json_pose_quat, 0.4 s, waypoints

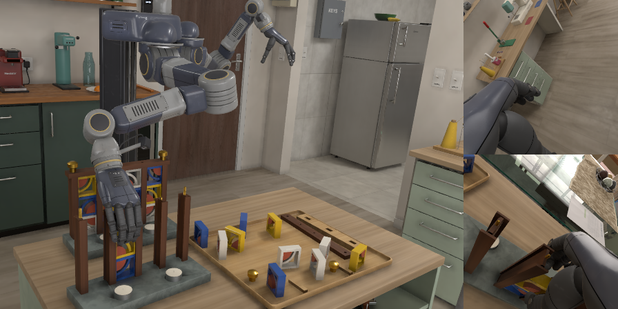R 119 -657 138, -3 2 -100, 68 -73 -3, 43, tips 15 18 124, 22 76 125, 4 76 125, -12 83 122, -27 88 110. L 430 382 444, 0 0 -100, -100 0 0, 96, tips 15 12 123, 21 -106 124, 4 -106 125, -13 -107 122, -28 -104 102. Base. Camera 402 -1561 604, -6 96 -28, 99 9 7
{"right": {"position": [0.119, -0.657, 0.138], "rotation": [0.015, -0.931, -0.365, 0.008], "gripper": 0.043, "thumb": [0.015, 0.018, 0.124], "index": [0.022, 0.076, 0.125], "middle": [0.004, 0.076, 0.125], "ring": [-0.012, 0.083, 0.122], "little": [-0.027, 0.088, 0.110]}, "left": {"position": [0.430, 0.382, 0.444], "rotation": [0.002, 0.707, -0.707, 0.000], "gripper": 0.096, "thumb": [0.015, 0.012, 0.123], "index": [0.021, -0.106, 0.124], "middle": [0.004, -0.106, 0.125], "ring": [-0.013, -0.107, 0.122], "little": [-0.028, -0.104, 0.102]}, "base": [0.000, 0.000, 0.000]}

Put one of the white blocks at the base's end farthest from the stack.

{"right": {"position": [0.119, -0.657, 0.168], "ring": [-0.012, 0.077, 0.122], "little": [-0.027, 0.079, 0.109]}, "left": {"position": [0.430, 0.383, 0.444], "rotation": [0.000, 0.707, -0.707, -0.001]}, "base": [0.000, 0.000, 0.001]}
